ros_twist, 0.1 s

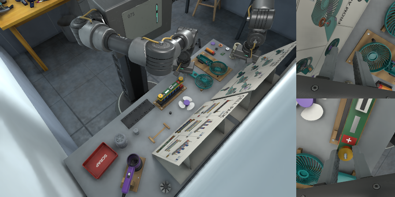R 348 75 94, 0 0 -100, -79 -61 0, 24. L 513 339 141, 0 0 -100, -92 -39 0, 28. Base. Camera 783 -410 924, -45 27 -85, 59 80 -6

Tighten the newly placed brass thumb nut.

right_twist: {linear: {x: 0.000, y: 0.000, z: 0.000}, angular: {x: -0.01, y: 0.00, z: -2.15}}
right_gripper: {position: 0.021}
left_twist: {linear: {x: 0.000, y: 0.000, z: 0.000}, angular: {x: 0.00, y: 0.00, z: 0.00}}
left_gripper: {position: 0.028}
cmd_vel: {linear: {x: 0.000, y: 0.000}, angular: {z: 0.00}}
